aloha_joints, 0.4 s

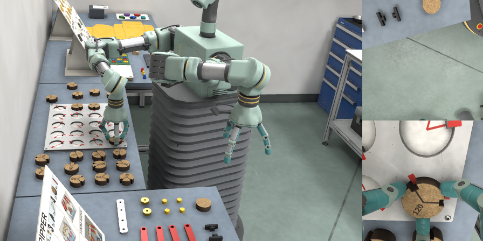R joints 85 9 -97 103 -128 101 106, 417 35 27, 0 0 -100, -74 68 0, 45, tips 0 -29 146, 27 16 146, -26 16 146. L joints 107 16 69 111 -69 -122 0, 209 570 260, 0 0 -100, 0 -100 0, 142, tips 0 82 147, 71 -41 147, -71 -41 147. Torso joints 331. Base. Camera 903 1466 932, -42 -78 -47, -90 44 8
[1.875, 0.283, 1.208, 1.931, -1.213, -2.124, 0.007, 1.00, 0.000, 0.082, 0.147, 0.071, -0.041, 0.147, -0.071, -0.041, 0.147, 1.482, 0.157, -1.690, 1.791, -2.234, 1.756, 1.849, 0.31, 0.000, -0.029, 0.146, 0.027, 0.016, 0.146, -0.026, 0.016, 0.146, 0.331, 0.000, 0.000, 0.000]

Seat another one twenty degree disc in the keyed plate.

[1.875, 0.283, 1.207, 1.931, -1.213, -2.124, 0.006, 1.00, 0.000, 0.082, 0.147, 0.071, -0.041, 0.147, -0.071, -0.041, 0.147, 1.503, 0.157, -1.678, 1.798, -2.218, 1.772, 1.845, 0.35, 0.000, -0.033, 0.146, 0.029, 0.017, 0.146, -0.029, 0.017, 0.146, 0.331, 0.000, 0.000, 0.000]
